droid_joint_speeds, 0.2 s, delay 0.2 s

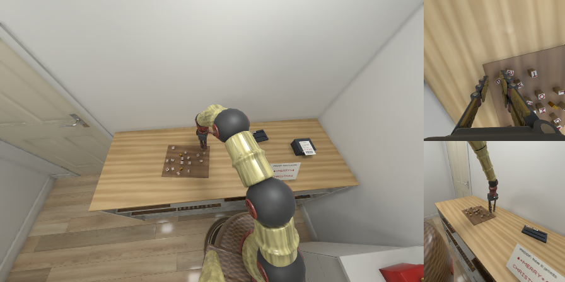R joints -37 42 29 68 -1 41 -55, 575 413 922, 1 -1 -100, -100 -5 0, 28. Torso joints 355. Base. Camera 48 217 1833, 53 14 -84, 26 -96 0

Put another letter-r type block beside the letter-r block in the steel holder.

[-0.34, 0.11, -0.06, -0.13, 0.00, 0.07, 0.65, 0.79, 0.000, 0.000, 0.000, 0.00]
